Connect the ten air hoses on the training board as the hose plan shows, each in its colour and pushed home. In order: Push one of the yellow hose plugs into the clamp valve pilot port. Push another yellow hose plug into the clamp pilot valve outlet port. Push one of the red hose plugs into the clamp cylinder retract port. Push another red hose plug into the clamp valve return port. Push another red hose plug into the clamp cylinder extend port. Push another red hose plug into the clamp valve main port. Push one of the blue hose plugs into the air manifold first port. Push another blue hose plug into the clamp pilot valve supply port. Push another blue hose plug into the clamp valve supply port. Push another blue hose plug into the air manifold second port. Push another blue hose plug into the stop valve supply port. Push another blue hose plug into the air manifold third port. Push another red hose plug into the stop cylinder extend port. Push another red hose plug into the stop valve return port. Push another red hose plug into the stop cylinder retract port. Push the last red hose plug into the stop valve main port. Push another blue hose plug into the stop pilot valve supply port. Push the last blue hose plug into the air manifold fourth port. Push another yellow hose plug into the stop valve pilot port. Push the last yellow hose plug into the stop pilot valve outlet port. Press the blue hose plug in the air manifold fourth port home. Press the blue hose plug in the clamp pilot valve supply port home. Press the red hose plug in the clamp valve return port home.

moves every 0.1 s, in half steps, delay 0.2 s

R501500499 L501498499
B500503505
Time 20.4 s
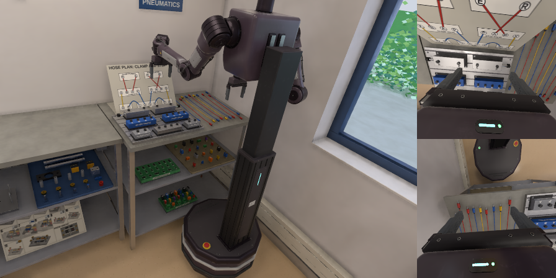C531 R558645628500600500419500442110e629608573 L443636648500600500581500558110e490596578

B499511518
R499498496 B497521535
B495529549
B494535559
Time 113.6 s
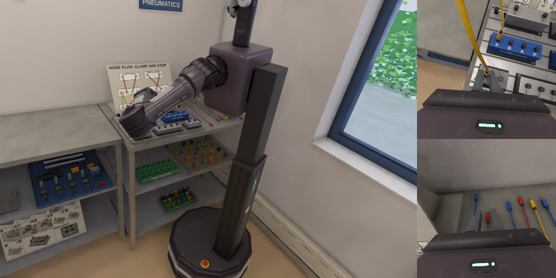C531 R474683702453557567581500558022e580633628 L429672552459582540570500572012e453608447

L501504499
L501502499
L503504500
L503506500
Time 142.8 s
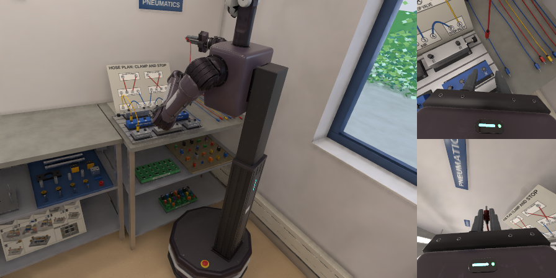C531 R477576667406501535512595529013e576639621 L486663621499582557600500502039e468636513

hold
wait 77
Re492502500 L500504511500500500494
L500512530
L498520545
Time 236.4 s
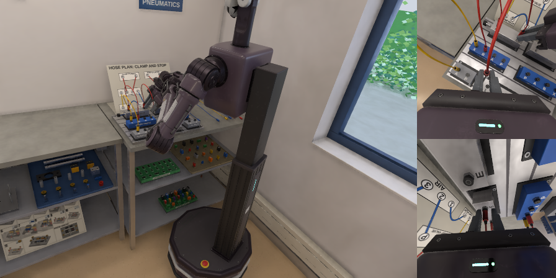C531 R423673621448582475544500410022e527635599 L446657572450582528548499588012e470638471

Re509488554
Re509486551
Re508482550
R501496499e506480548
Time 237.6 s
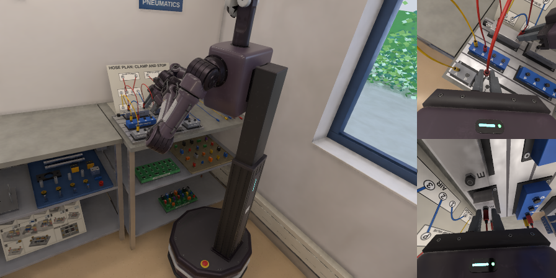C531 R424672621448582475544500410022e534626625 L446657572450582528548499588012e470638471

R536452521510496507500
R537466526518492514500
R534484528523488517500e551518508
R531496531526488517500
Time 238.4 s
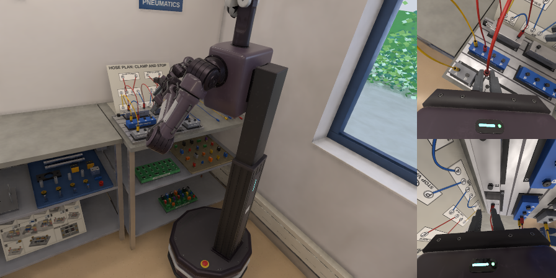C531 R437659631439578488551527418022e552629632 L446657572450582528548499588012e470638471

R538500536531484510500 L488502514500494500500
R539498537532484508500 L485504516500494500500
R539496537532484506500 L485504519500494500500
R539496540531482504500 L484504521501494501500
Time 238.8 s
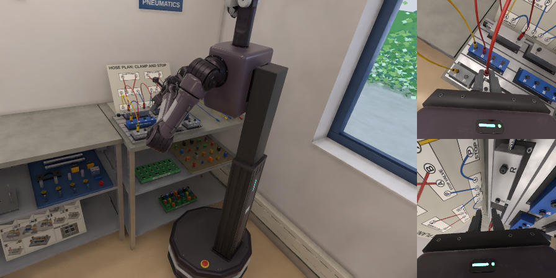C531 R446660639433574498556550434022e567628635 L444657575449582526546500589012e469639474

R542494540531482501500 L481504520501494501500
R542492540533482500500 L481506520500494500500
R541492539531480499500 L484506521500494500500
R539492540531480496500 L484506521500494500500
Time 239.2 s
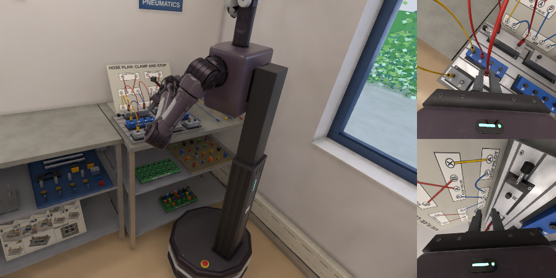C531 R455659647430571507562565456022e579623639 L440658580447582524541500591012e467639480

R538492541530480494500 L482506516500494500500
R539492543530480494500 L485508514500494500500
R541492541529480493500 L487510512501494501500
R541494541530482491500 L490512509
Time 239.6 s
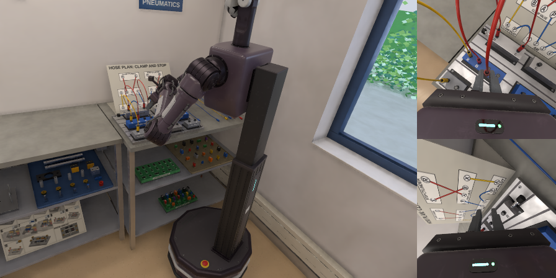C531 R464658656431571513569570483022e588615643 L436660585446582521537500593012e465638486

R538494544530482491500 L490512507501498499500
R536494545529480490500 L493514504
R533496545530480489500 L496520504500498500500
R530500548530482489500 L496522504
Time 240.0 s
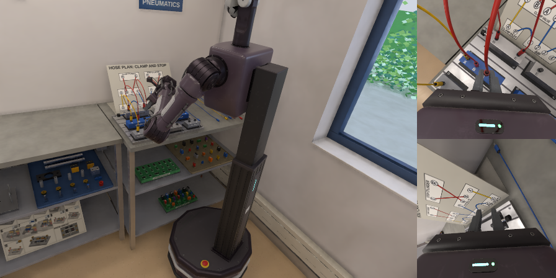C531 R472657666433572519574567510022e595606645 L433663588446582520534500594012e464638488

R530502551530484489500 L496518501
R527502554530486489500 L500512500
R526508555532486487500
R524512556533488486500 L500500497500498500500
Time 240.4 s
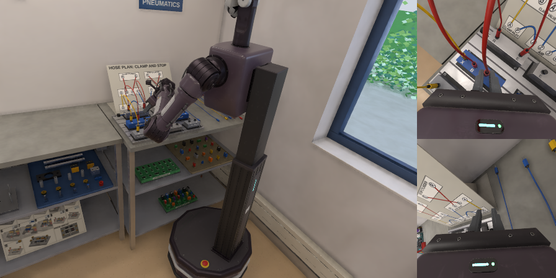C531 R479658677436572526576555534022e598599647 L432668589446582519533500594012e464638489

R520514557535490487500
R517518560533494489500
R517518560533498489500
R516518559535500487500
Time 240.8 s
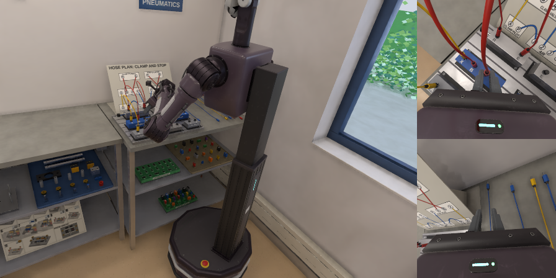C531 R485661690441571538577536553022e599597647 L432668589445582518532500595012e463637489

R510518558535502487500
R505524555533504489500
R498536551529506490500
R491546546523506493500
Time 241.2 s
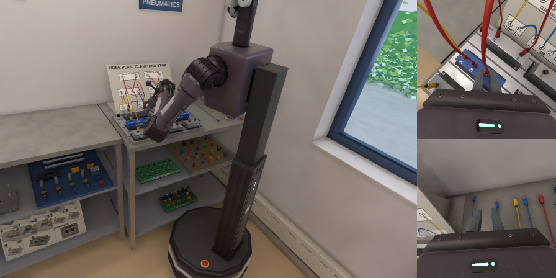C531 R488666705447565555579514560022e597601647 L432668589445582519532500595012e463638489

R483550540
R479546530503502500500
R484538518
R490526507
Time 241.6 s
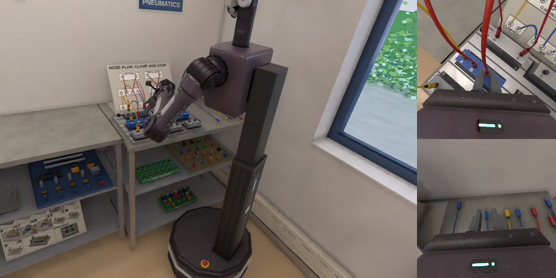C531 R486677716453558566581499559022e589610646 L432668589446582519532500595012e463638489

R496510501
hold
hold
hold
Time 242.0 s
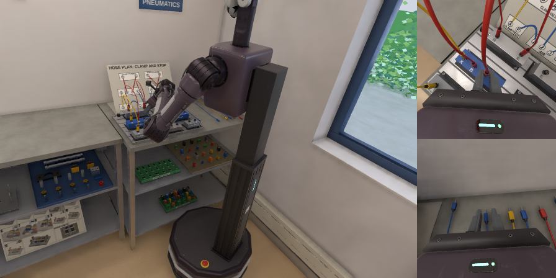C531 R483683719453558566581499558022e583615645 L432668589445582519532500595012e463637489

hold
hold
R499498496 L499498496
hold
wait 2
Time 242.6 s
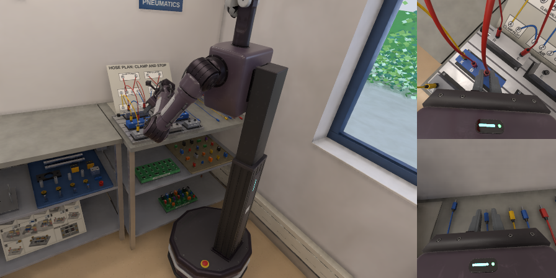C531 R483683719453558566581499558022e583615644 L432668589445582519532500595012e463637489

L500502497
L497506497
L496508496
L496508496
L497510497
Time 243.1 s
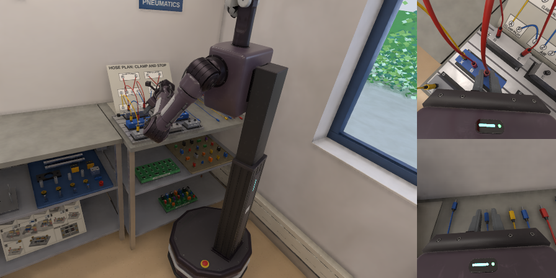C531 R483683719453558566581499558022e583615644 L431669589445582518532500595012e463637489

L499510499
L500510497
L502506496
L502504496
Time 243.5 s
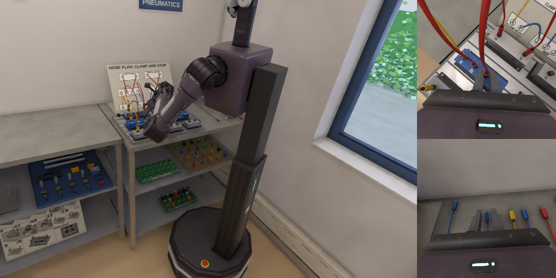C531 R483683719453558566581499558022e583615644 L431672589445582519532500595012e463638489

L501504499
L501504499
L501504499
L501504499
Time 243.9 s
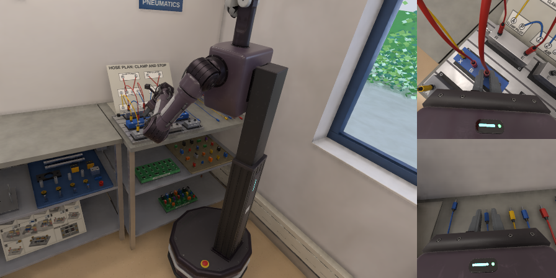C531 R483683719453558566581499558022e583615644 L431673589445582518532500595012e463637488

L501504499
L500506500
L501508499
L501508499
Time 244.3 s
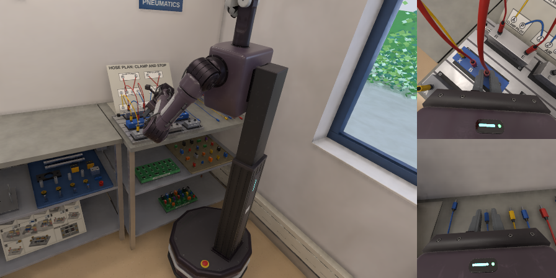C531 R483683719453558566581499558022e583615644 L431674589445582518532500595012e463637489

L500510497
L500508497
L500498497
hold
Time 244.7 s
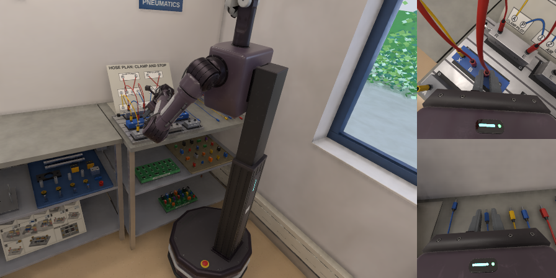C531 R483683719453558566581499558022e583615644 L431675589445582519532500595012e463637488

hold
hold
hold
hold
hold
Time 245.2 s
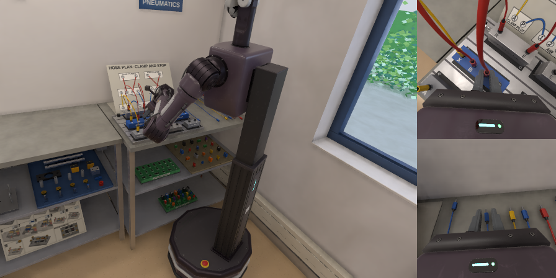C531 R483683719453558566581499558022e583615644 L431675589446582518532500595012e463637488

L499502499
L499506499
L499510499
L499514499
L499516499
L500518497
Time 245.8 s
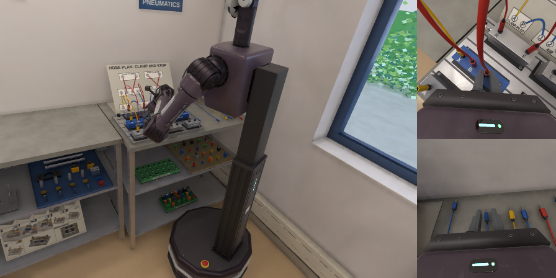C531 R483683719453558566581499558022e583615644 L431676589445581519532500595012e463637488

L500520497
L500518497
L500518497
L499522499
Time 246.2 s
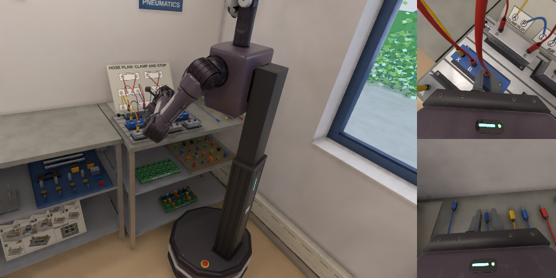C531 R483683719453558566581499558022e582615644 L431677589445581519532500595012e462637488

L500524497
L499500499499500499500
hold
hold
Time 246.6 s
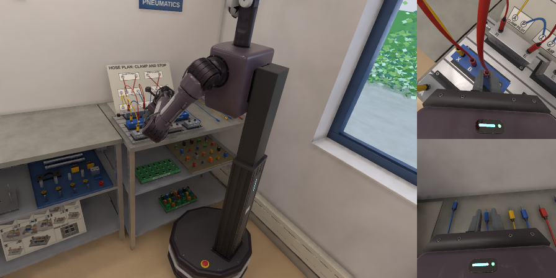C531 R483683719453558567581499558022e582615644 L431677589444581519532500595012e462637488

hold
hold
hold
L499500499501502499500
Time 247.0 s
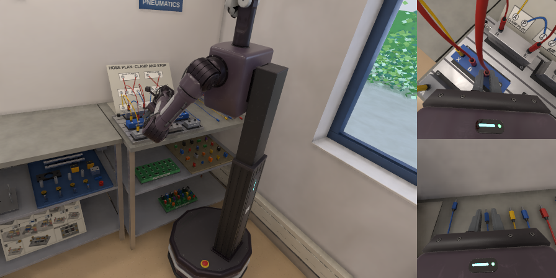C531 R483683719453558566581499558022e583615644 L431677589445581518532500595012e463637489

L500498497
hold
L499496499
L499494499
L499492499
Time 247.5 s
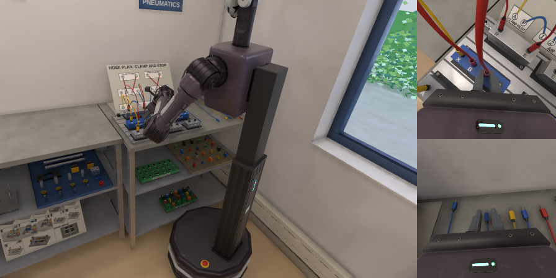C531 R483683719453558566581499558022e583615644 L431677589446582519533500595012e463637488

L500498497
hold
hold
hold
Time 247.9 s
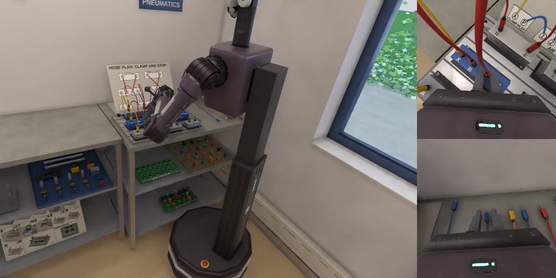C531 R483683719453558566581499558022e583615644 L431677589446582519533500595012e464638488

hold
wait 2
Re495520488
Re495534477
Re493540471
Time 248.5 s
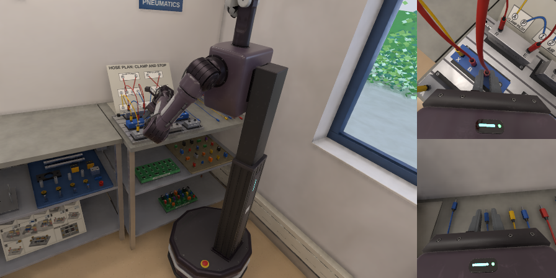C531 R483683719453558566581499558022e583615644 L431677589446582519533500594012e463637488

R500496497e491540470
Re489540470
Re486540467
Re482538465
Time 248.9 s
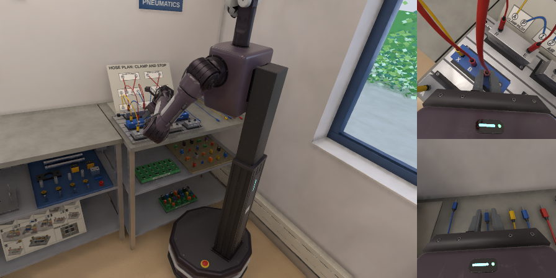C531 R483683719453558566581500558022e583622639 L431677589446582519533500594012e463637488

Re479536462
Re479532468
hold
hold
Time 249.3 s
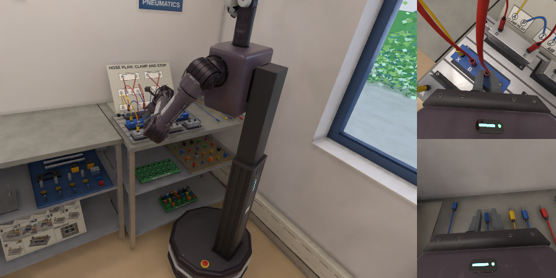C531 R483683719453558566581500558022e580631631 L431677589446582519533500594012e463637488

hold
hold
L500498497500500500514
L500498497500500500510
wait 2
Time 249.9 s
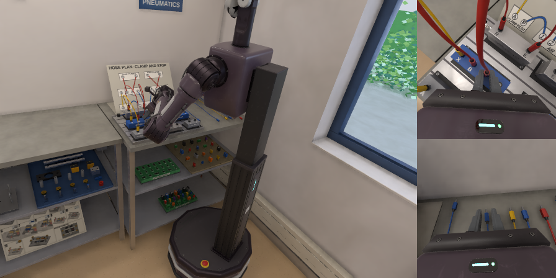C531 R483683719453558566581499558022e579633629 L431677589446582519533500595012e463638488

hold
hold
L503494497
L512484495
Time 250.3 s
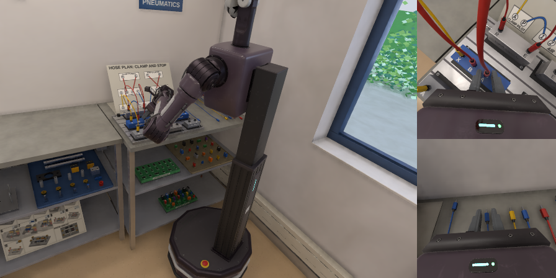C531 R483683719453558566581499558022e579633629 L431677589446582519533500595022e463638488

L519468491
L527452488
L534448496501504501500
L538456514503514506500
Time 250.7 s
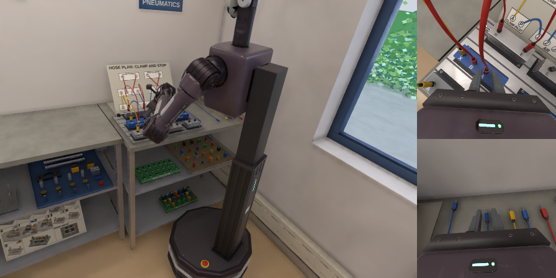C531 R483683719453558566581499558022e579633629 L434672588446582519533500594022e463637488

L540468531505524509500
L536480540507530510500
L534488540509532510518
L531492534511532509500
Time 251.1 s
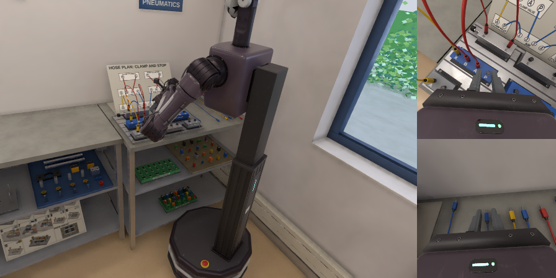C531 R483683719453558566581499558022e579633629 L442663592445578529545499589022e461636488

L528494531510534507500
L530496530508534506500
L530498527508534506500
R500500500 L530500524507536507500
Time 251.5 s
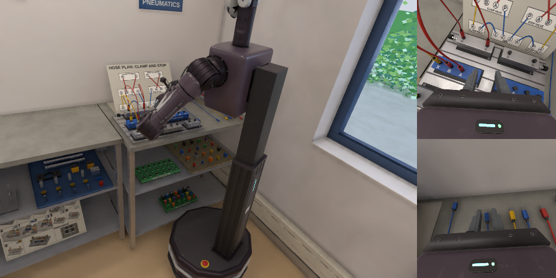C531 R483683719453558566581499558022e579633629 L448662600450572547566497575040e458634487

R497502500 L532500523507536507500
R496502501 L533500524507534505500e505500493
R496502501 L536502521503536503500
R496504501501500501500 L540502520500536503500
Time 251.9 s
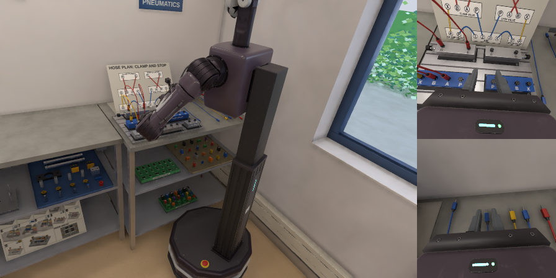C531 R483684719453558566581499558022e578633629 L455662606461567563584498555040e458633484

R496506501 L546502520500534503500e504508513
R497504503 L553500522496534501500
R499504501 L560500524489534500500
R499506499 L567500528483532499500
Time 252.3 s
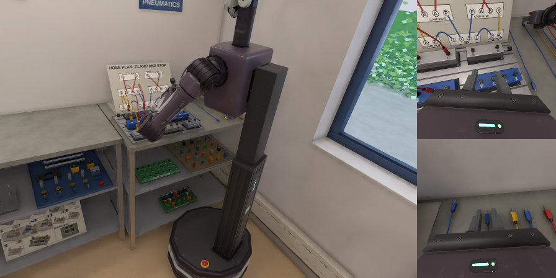C531 R481686720453557567581500558022e577633629 L464663612477567571595500531040e459634485

R500508497 L568498530480526499500
R501510499 L561496525479520498500e541510590
R503508500 L551496521480514496500
R501506499 L538494514486508497500
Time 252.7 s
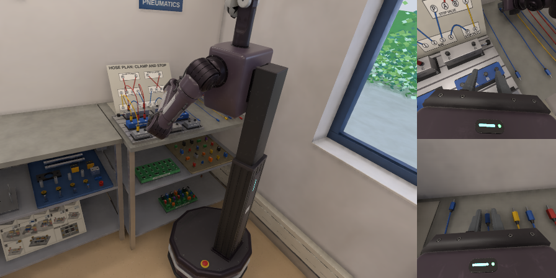C531 R481688721452557567581500558022e575633629 L478663618493576565600502509040e465638498

R499504496 L525494507490506498500
hold
hold
hold
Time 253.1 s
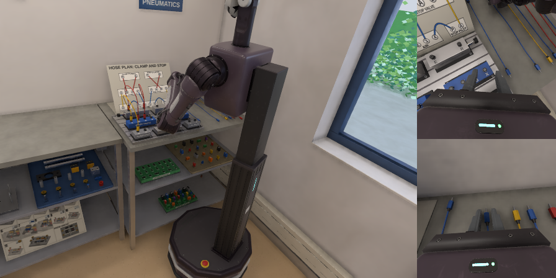C531 R481690721452557567581500558022e574633629 L486662622498582558600500502040e473639512

R503500497501502499500
R503502497
R501502499
R501502499
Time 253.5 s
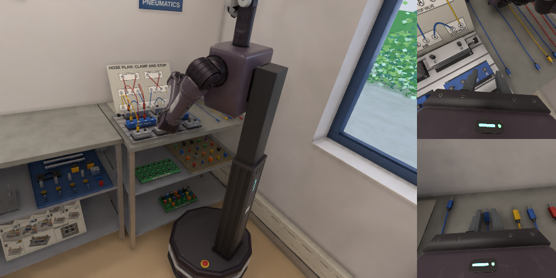C531 R481690721453557567582499558022e574633629 L486662621498582558600500502040e474639513

R500502497
R499502499
hold
R500500497
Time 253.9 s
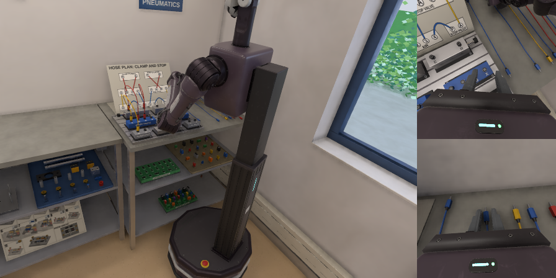C531 R481691721453557567582499558022e574633629 L486662621498582558600500502040e474639513

R502502496
hold
hold
R503502497
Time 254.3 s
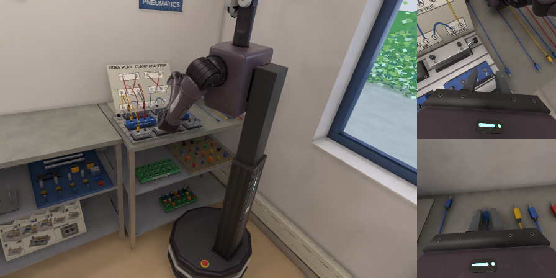C531 R481692721453557567582499558022e573633629 L486662621498582558600500502040e474639513

R500498497500500500495
hold
hold
R501498499500500500506
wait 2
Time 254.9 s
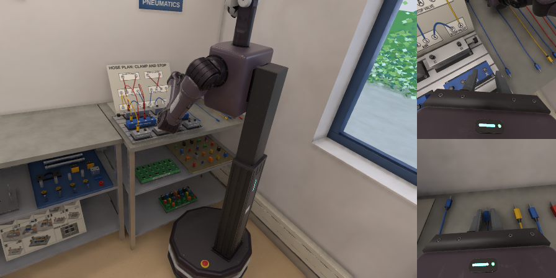C531 R481692721453557567582499558017e573633629 L486662621498582558600500502040e474639513

R503498497500500500483
R503498497
hold
hold
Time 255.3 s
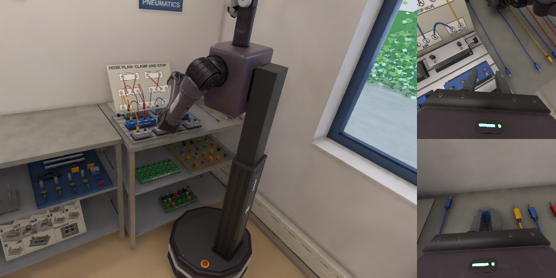C531 R481692721453557567582499558018e573633629 L486662621498582558600500502040e474639513

hold
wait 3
R502478496
R502458493
R499440493
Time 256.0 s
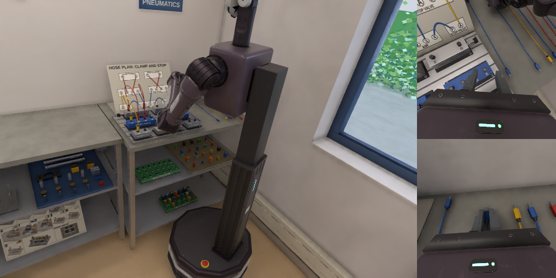C531 R481692721453557567582499558013e573633629 L486662621498582558600500502040e474639513

R499432493
R499428493497500506500
R499428493492500512500e511498500
R503422492489498521500
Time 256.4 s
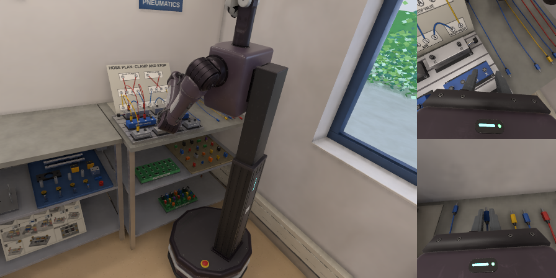C531 R481680720453557567582499558013e578632630 L486662621498582558600500502040e474639513

R509416489488498525500
R513414488488498525500e514500492
R515412486486498526500
R513412485485498528500
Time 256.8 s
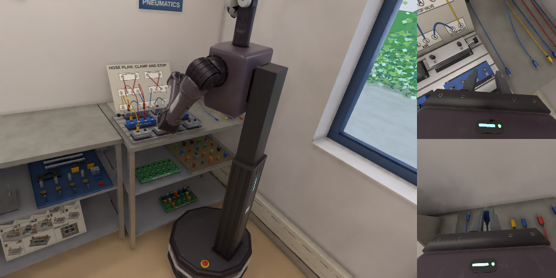C531 R482664719445555563580515558013e583631630 L486662622498582558600500502040e474639513

R512410484483498529500
R513414485483498529500e493504498
R513420488483498529500
R509428486485498528500
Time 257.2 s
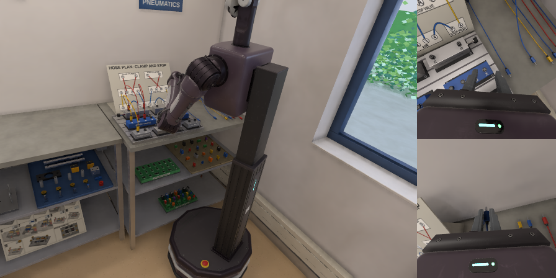C531 R485644716433549556574538555013e586631628 L486662621498582558600500502040e474639513

R508432485486498526500
R505440485486498526500
R503444486488496525500e483504502
R505444487488496522500
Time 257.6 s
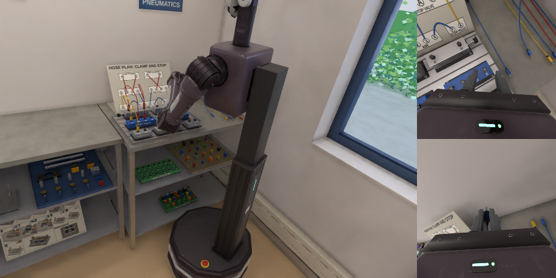C531 R487628713423540550563559550013e585632627 L486662622498582558600500502040e474639513

R505444487488496522500
R508448488488496525500
R508450488488496525500
R508450488488496522500
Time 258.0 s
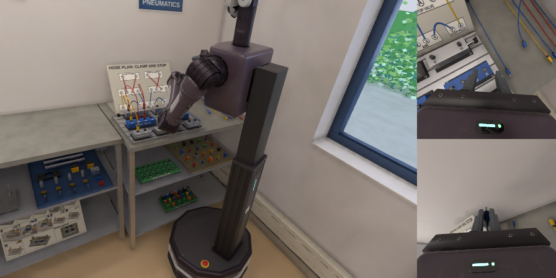C531 R488616711416530545550574545013e583633627 L486662622498582558600500502040e474639513

R508452488488496522500
R506456489488496522500e479506498
R505460490489498521500
R503466492489498521500
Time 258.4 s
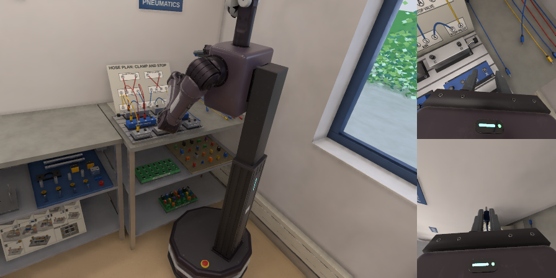C531 R490605709410518540534586539013e581633627 L486662621498582558600500502040e474639513

R503468492491496519500
R505474493492496518500
R503480494494498514500
R503490494497500508500
